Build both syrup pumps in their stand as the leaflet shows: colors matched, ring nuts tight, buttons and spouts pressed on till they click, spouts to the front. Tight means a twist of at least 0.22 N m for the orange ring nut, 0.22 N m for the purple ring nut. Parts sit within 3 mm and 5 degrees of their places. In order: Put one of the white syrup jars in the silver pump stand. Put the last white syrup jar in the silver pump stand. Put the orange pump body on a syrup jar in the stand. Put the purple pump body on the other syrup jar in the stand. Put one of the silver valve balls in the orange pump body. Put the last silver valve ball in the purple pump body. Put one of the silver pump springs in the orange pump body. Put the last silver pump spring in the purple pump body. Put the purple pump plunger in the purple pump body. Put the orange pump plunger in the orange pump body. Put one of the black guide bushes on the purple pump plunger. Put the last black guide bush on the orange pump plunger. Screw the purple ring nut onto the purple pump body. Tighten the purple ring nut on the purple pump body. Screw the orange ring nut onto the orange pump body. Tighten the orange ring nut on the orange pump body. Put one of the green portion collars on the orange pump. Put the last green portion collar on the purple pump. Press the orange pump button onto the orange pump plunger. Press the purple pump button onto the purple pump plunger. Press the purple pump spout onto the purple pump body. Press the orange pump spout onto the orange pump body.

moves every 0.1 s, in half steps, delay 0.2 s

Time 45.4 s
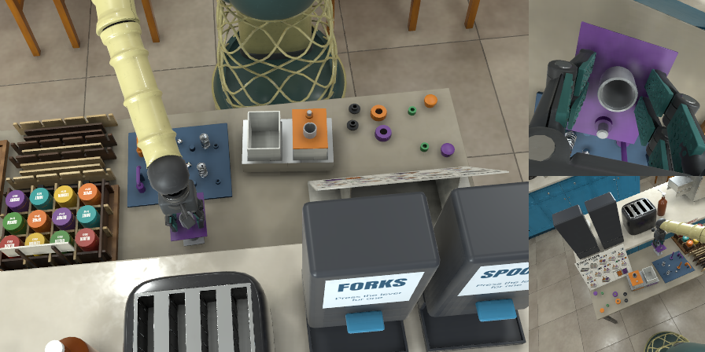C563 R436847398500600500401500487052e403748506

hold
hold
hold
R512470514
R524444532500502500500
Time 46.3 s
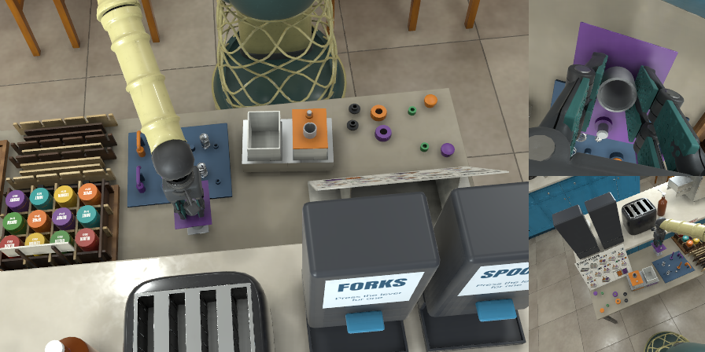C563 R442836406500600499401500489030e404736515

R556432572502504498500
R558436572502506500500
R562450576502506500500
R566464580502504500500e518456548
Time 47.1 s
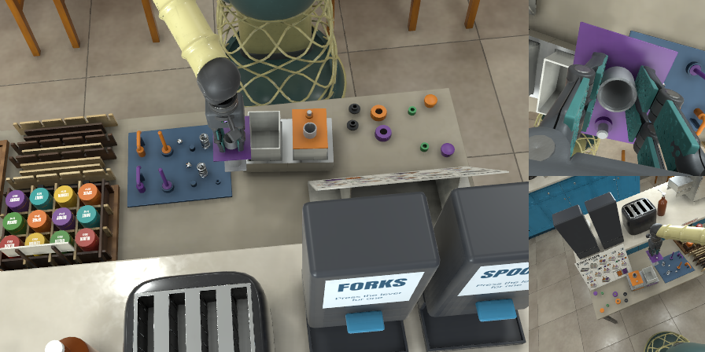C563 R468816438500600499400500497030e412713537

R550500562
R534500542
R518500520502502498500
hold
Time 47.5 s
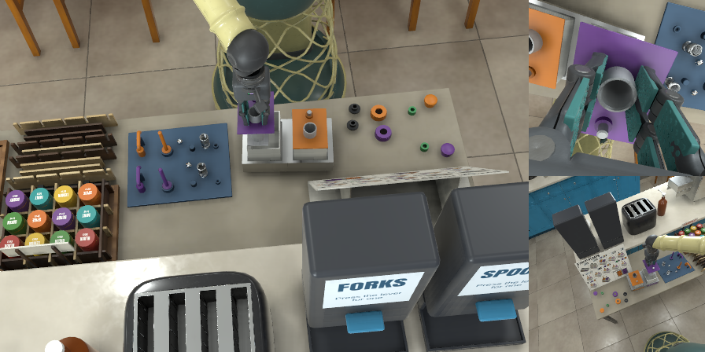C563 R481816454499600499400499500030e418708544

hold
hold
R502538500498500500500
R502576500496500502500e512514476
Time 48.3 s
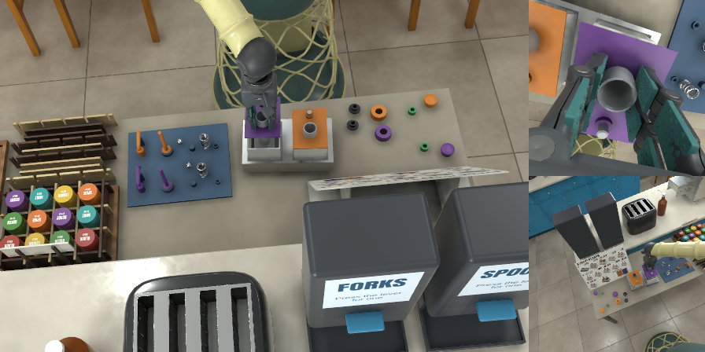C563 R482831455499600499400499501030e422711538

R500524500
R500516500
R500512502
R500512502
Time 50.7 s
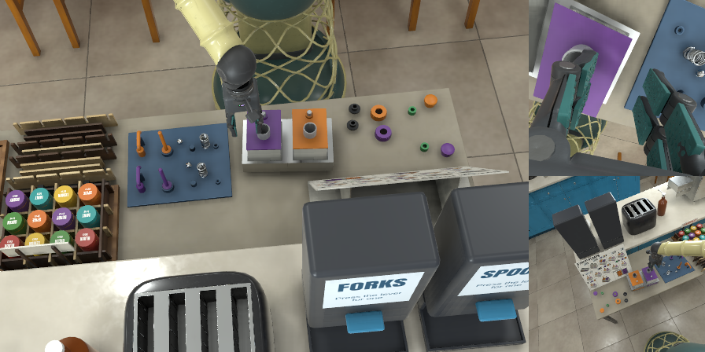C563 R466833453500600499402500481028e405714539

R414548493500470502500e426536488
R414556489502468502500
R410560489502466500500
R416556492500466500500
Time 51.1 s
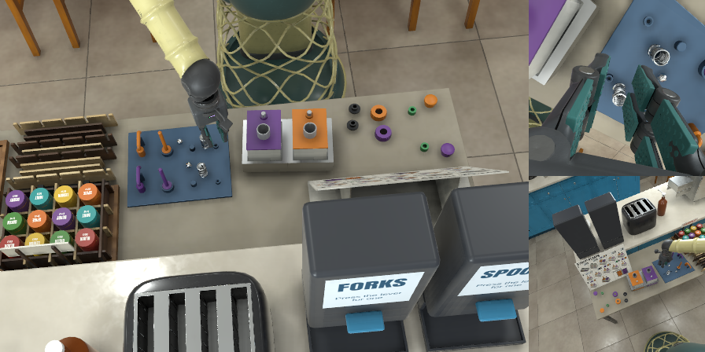C563 R446843451500600500410500457026e388722536

R426552494498470502500e440542492
R442550494500478502500
R460546494500488502500
R480526496
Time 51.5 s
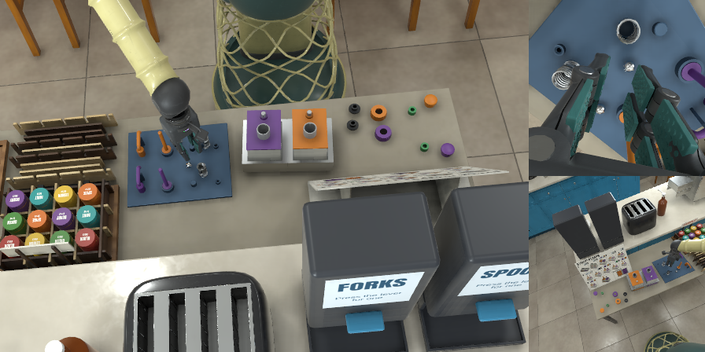C563 R430855450501600500422501438026e374732534

hold
R502498502500500500500
hold
hold
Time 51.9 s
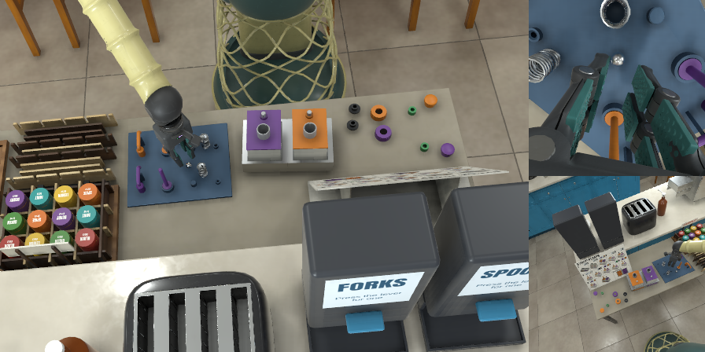C563 R427858450500600500423500436026e373733534

R504522504
R506544506
R504550504
R500538500
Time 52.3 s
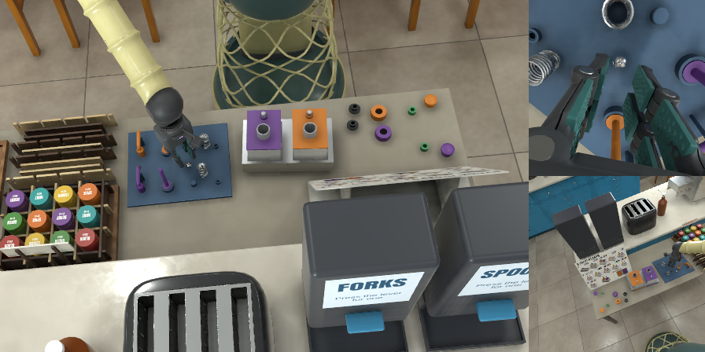C563 R428863450500600500423500437026e374734531

R500520500
R502506500
R502502500498500500490
R502502500500500500490e494504500
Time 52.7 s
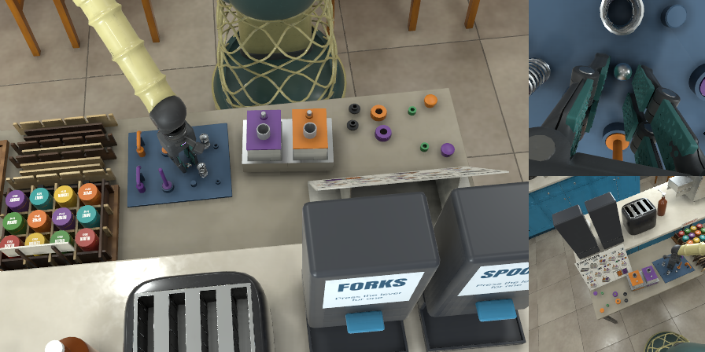C563 R428868450500600500423500437025e375736529

R500502500500500500484
hold
R500500500
hold
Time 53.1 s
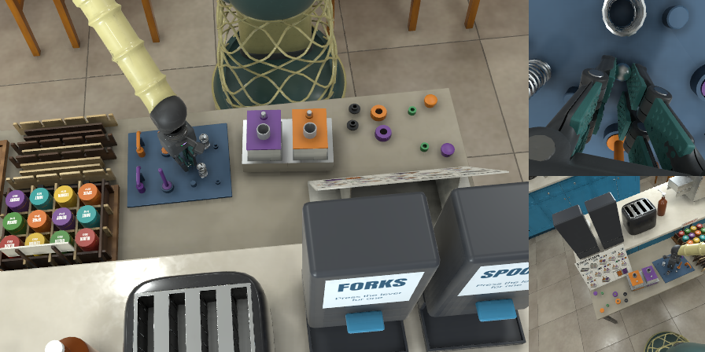C563 R428869450500600500423500436014e375736529

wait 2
R504464500
R510428502500502500500
R528412506500506500500e508464532
R550418506500512500500e526462522
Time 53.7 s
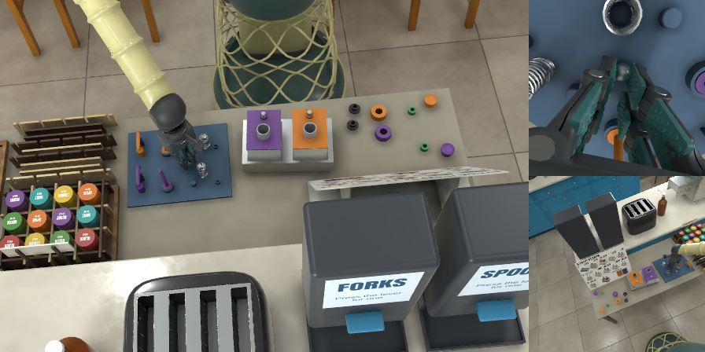C563 R429861450500600500422500437014e375733532

R570432506500516500500e546462512
R584442507502520500500e560462504
R590448509502522500500e564464502
R590446509500520500500e564466506
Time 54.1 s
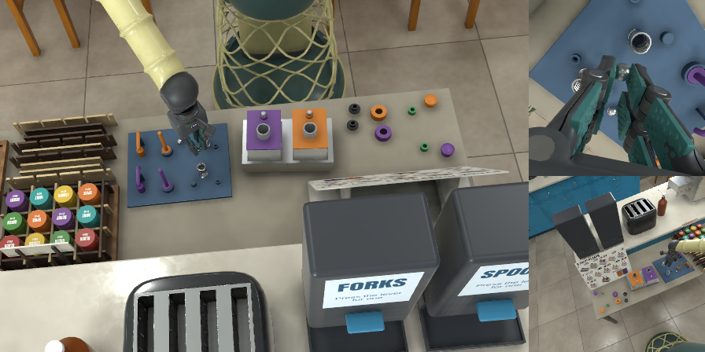C563 R443845452500600500415500447014e384724536

R588448511500520500500e564468508
R588450511500522498500
R592464509500522498500
R594480509500522500500
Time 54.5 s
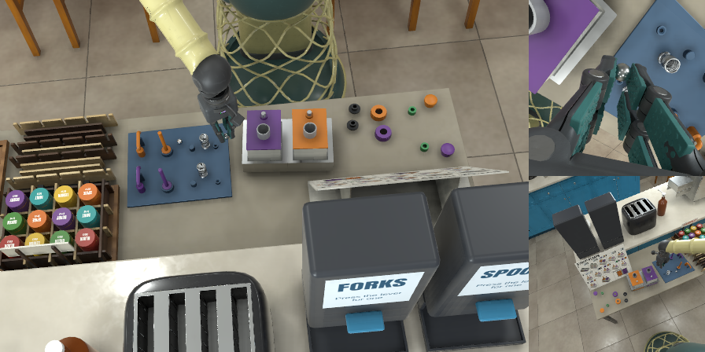C563 R462834454500600500408500461014e399717537

R598492509500522500500e578488492
R602496511500524498500
R602500511500524498500
R604500511500524498500
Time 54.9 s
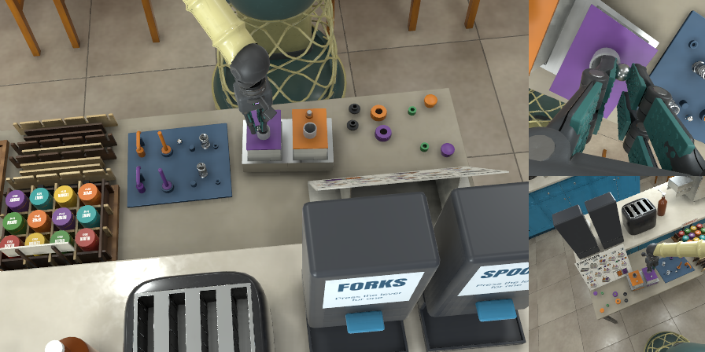C563 R484831456499600500402499478014e417713536

R602500509500524498500
R594502509500522498500e576502496
R570516508500516498500e556508492
R542528506500510498500e538510490
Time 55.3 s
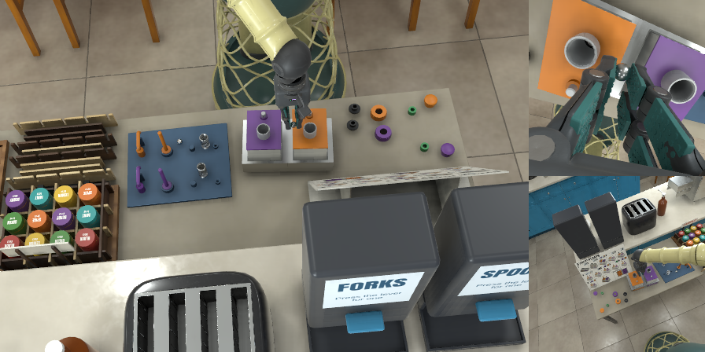C563 R506831458500600500400500496014e437713535

R516520502e518508494
R504506500500502500500e504502498
hold
hold
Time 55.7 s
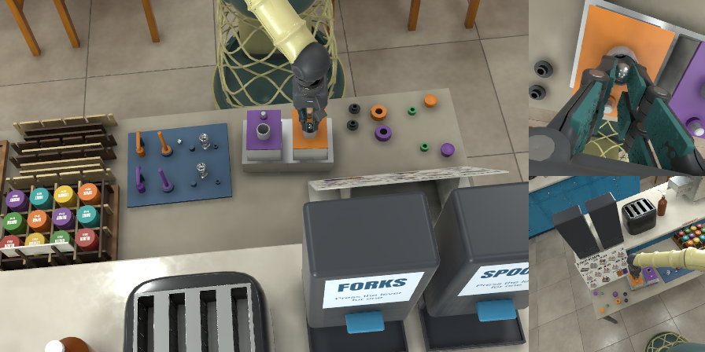C563 R512835459500600500400500501014e442714534

R500500500500500500514
hold
hold
hold
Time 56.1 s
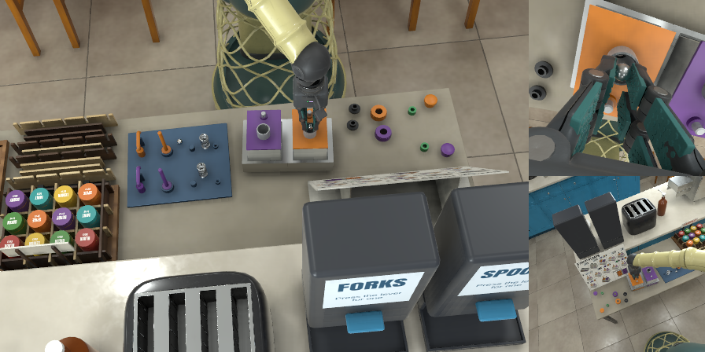C563 R512835459500600500400500501027e442714534

hold
hold
R462488504
R424476508500504500500
R402478513500506500500
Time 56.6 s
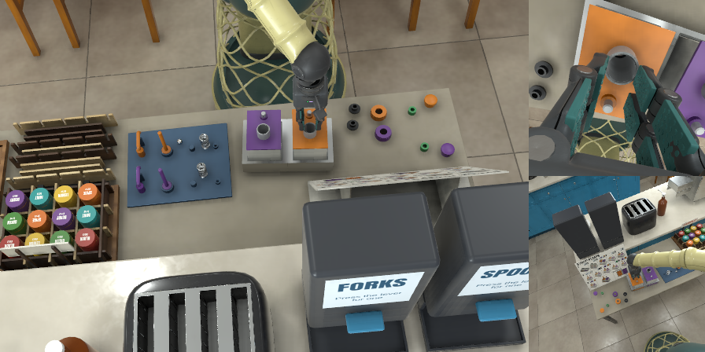C563 R511835459500600500400500501028e440713535

R398490513500506500503e426482528
R400498513500506500500e424486526
R396500513500506500496e430488526
R396502513500506502500e434490526
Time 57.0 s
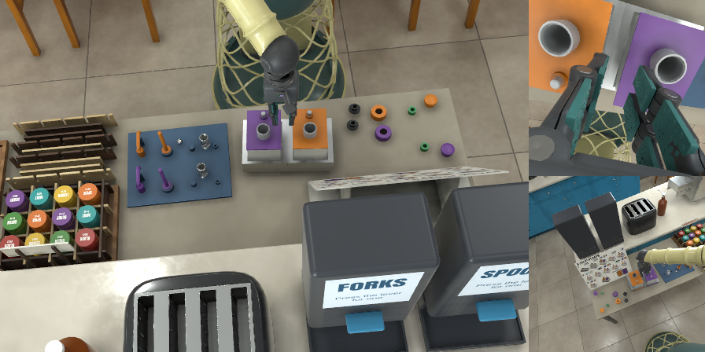C563 R490832461501600500400501505031e424709542

R400508513500506502500
R402522511502506502500
R404534511502506502500
R408544511500504502500
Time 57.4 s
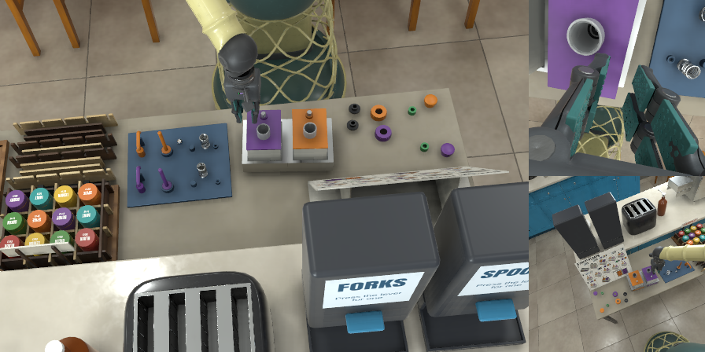C563 R467833464501600499400501510026e409707547

R408546511500504502500e450512504
R410546511500506500500e448514502
R408548511500506500500e454514502
R410548511500506502500e458514500
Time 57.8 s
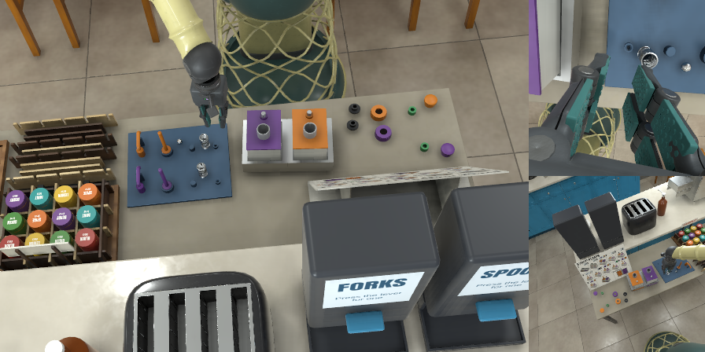C563 R446843467500600500401500514026e398710548

R418548509500506502500e462516498
R436546506e474516492
R458542506e486514488
R480524504e498506490
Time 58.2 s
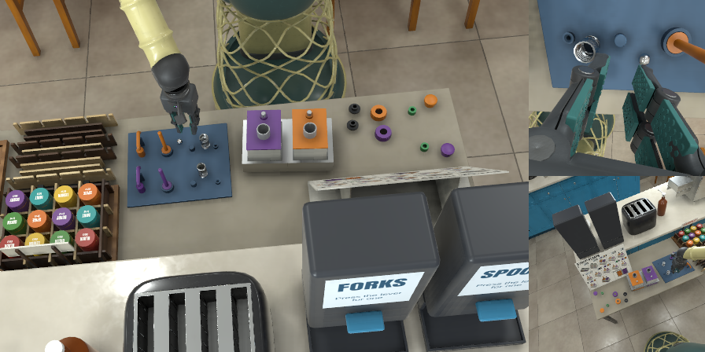C563 R427854469501600500402501518026e389714548

Re502500496
R502498500
hold
R500504500
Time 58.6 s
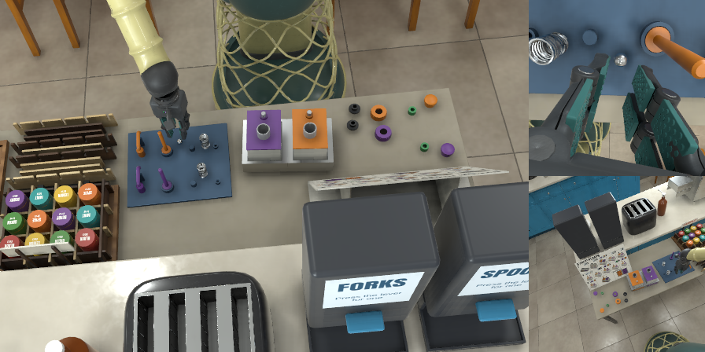C563 R423858469500600500402500518026e388714546

R500522500
R500542500
R500548498
R500540500
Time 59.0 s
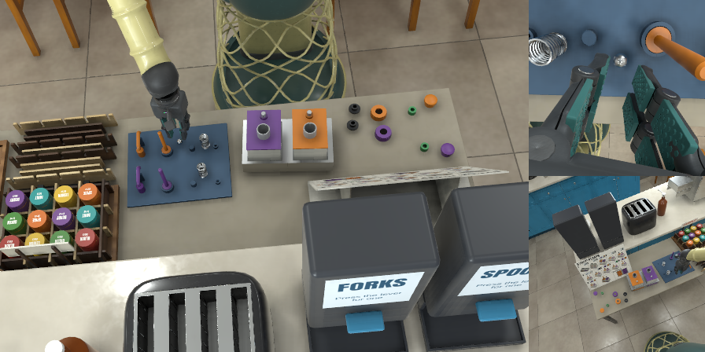C563 R423861469500600500402500518026e390716543

R500522500
hold
hold
R500502500498502500482
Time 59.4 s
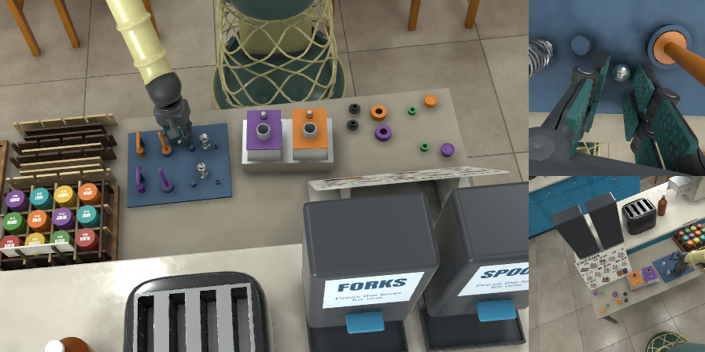C563 R423868469500600500402500518026e391718539

hold
R502502500500500500500
hold
hold
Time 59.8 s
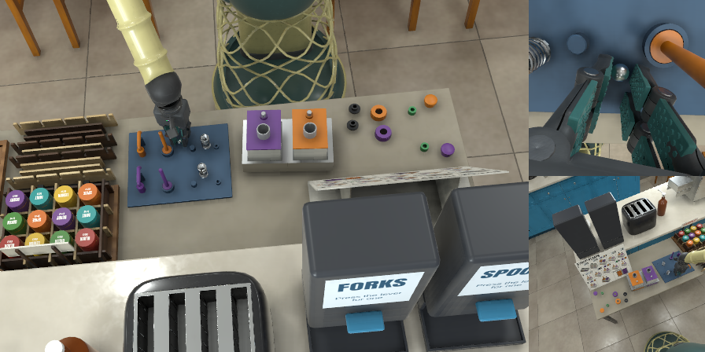C563 R423868469500600500402500519014e392718539

hold
R508462498e486490524
R518424498500498500500
R544412496500496500500
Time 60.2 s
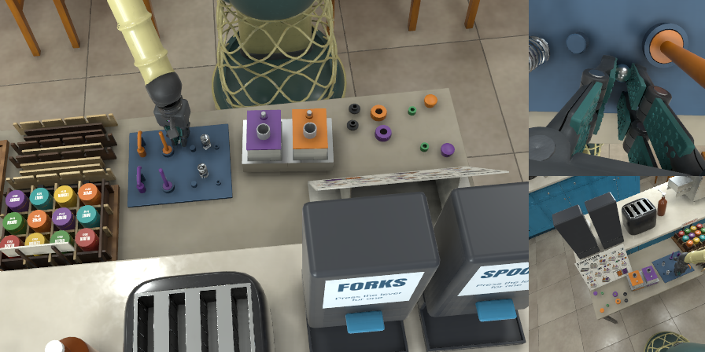C563 R424866469500600500402500518014e391717541

R572422490500494500500
R588436483502492500500e536482506
R594444483502492500500e538488496
R596446483500492498500e542490494
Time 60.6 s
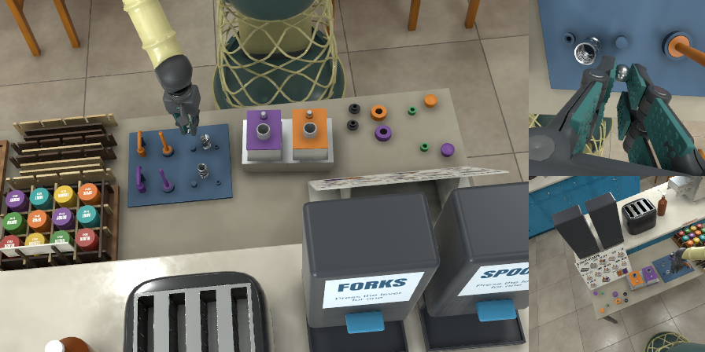C563 R438849467500600500401500514014e396711547

R600448485500492498500e546492494
R600448483500492500500e546494492
R598452483500492500500
R600464483500490498500
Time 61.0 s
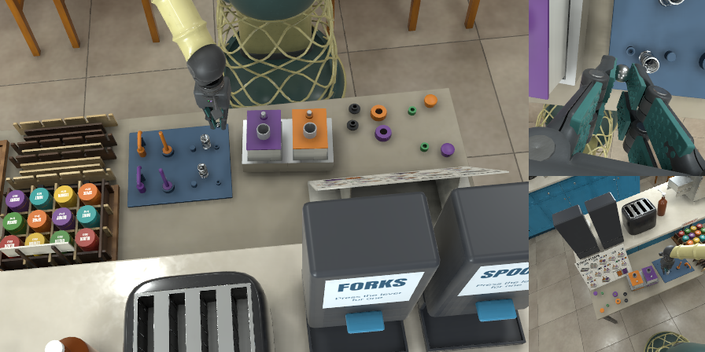C563 R459837463499600500400499508014e407709546

R600480483500490498500
R578506486
R550526492500496498500
R520520496
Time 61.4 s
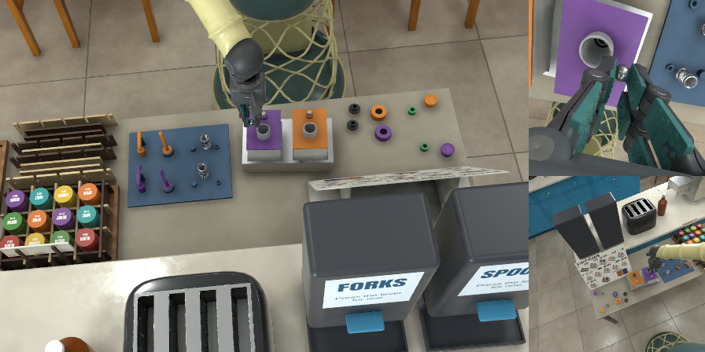C563 R479833459499600501400499502014e420710541

R504508500
hold
hold
R500500498500500500514
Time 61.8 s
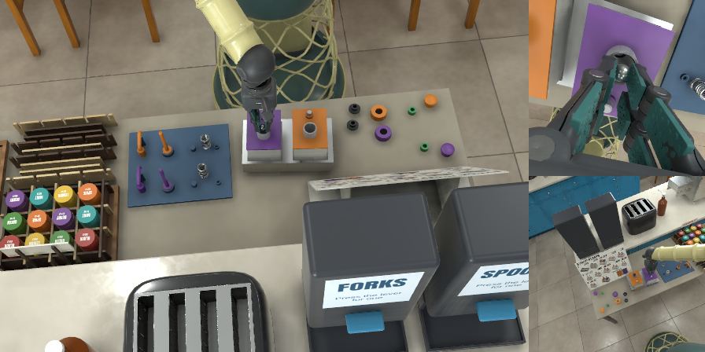C563 R482835459500600500400500501014e421711539

hold
hold
R500498502
hold
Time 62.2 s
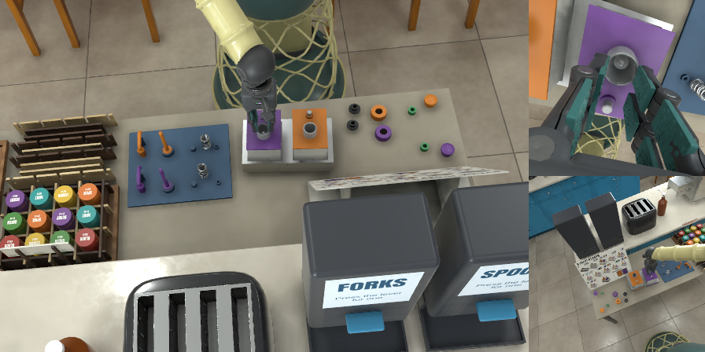C563 R482836459500600500400500501028e421711539

hold
hold
R464488484e470502500
R426478468e444504502
R406492461e438512498
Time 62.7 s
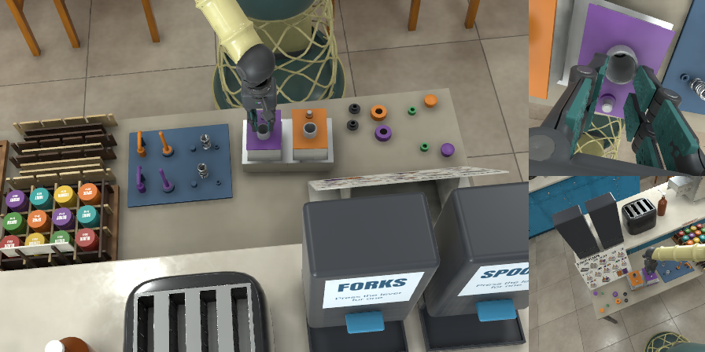C563 R481835459500600500400500501028e419711539

R406516461500500502508e444520488
R412538461
R416552465
R420560468
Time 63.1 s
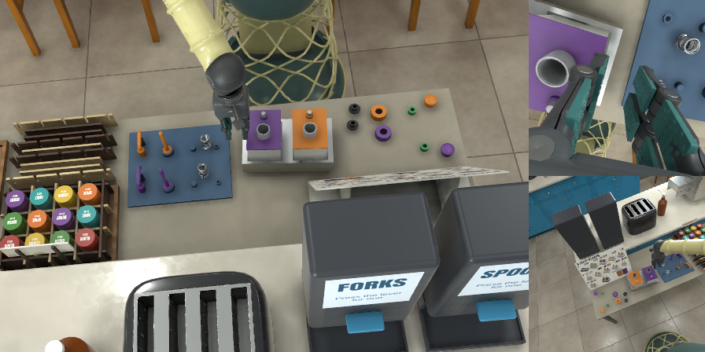C563 R461835450500600500400500501036e406715536

R426556468
R442544474e468530480
R460530484498500500500e474522486
R480516494
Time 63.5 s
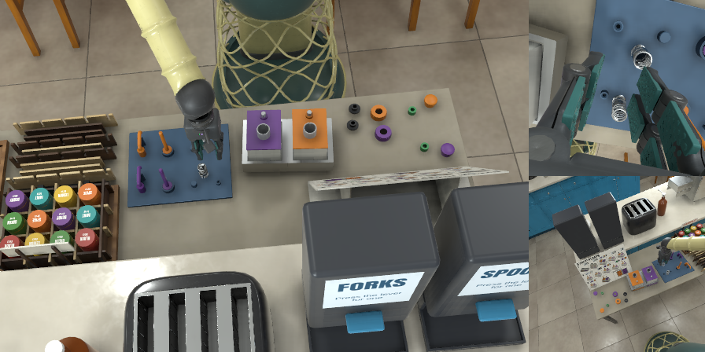C563 R444848443500600501400500501036e398722531

hold
hold
R502498500
R500502498
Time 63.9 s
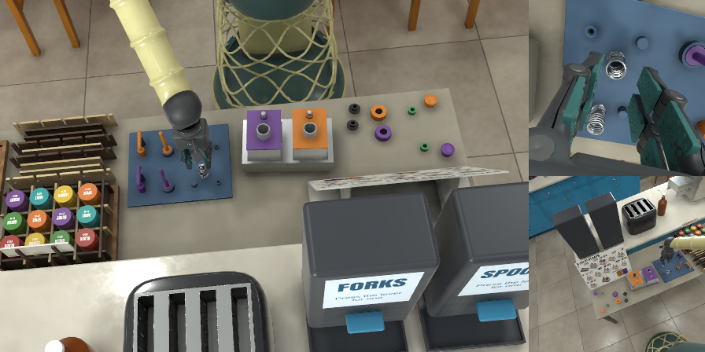C563 R440851442500600500400500501036e396724530

R502524496
R506544492
R504550494
R500544498
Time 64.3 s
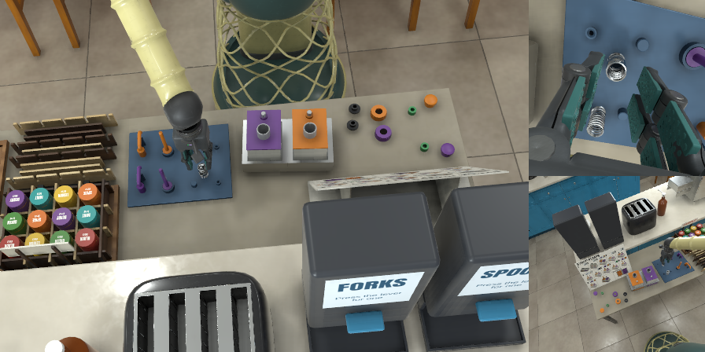C563 R441854441500600500400500501036e398726527

R500524502
hold
hold
R500498500500500500476
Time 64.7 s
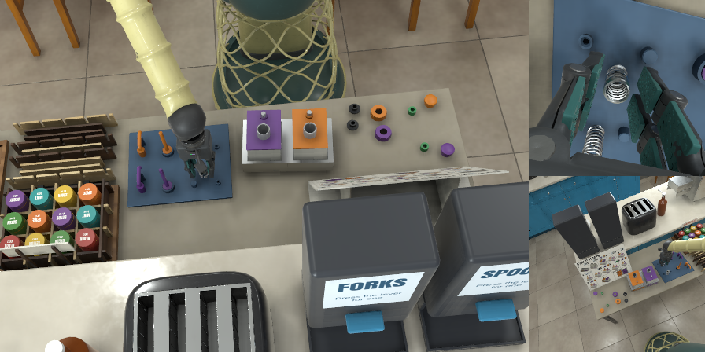C563 R441862440500600500400500501036e399728524

hold
hold
hold
hold
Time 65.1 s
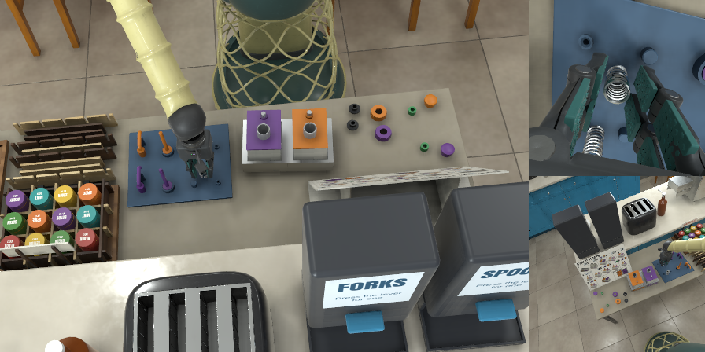C563 R441862440500600500400500501020e399728524

hold
R512470502
R524442506e504476524
R542424512e512470528
R556422514e522468528
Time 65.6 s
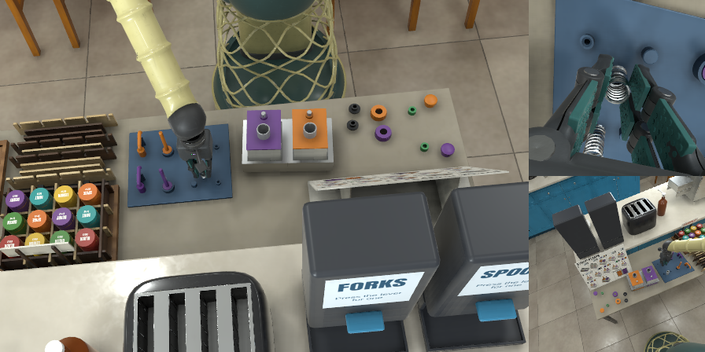C563 R442858440500600500400500501020e399725527

R562422512e528466528
R562422514e528470528
R564424514e530472526
R570430514e534474522
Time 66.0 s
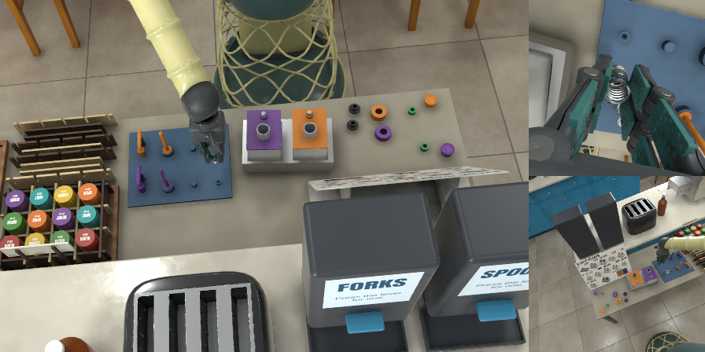C563 R454841443500600500400500501020e405718533

R578442516e542478516
R588458519e550484510
R594476519e556490504
R596490519e560494498
